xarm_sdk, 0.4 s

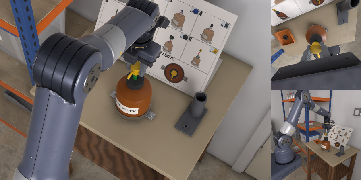R 549 -92 944, 1 0 -100, -27 -96 0, 32. Camera -127 -230 1910, 53 10 -84, 28 -96 6
arm.set_servo_cartesian([548.5, -91.5, 943.7, -179.9, -0.5, -15.8])
arm.set_gripper_position(245)

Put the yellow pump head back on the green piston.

arm.set_servo_cartesian([548.4, -91.7, 931.8, -179.8, -0.4, -15.8])
arm.set_gripper_position(146)
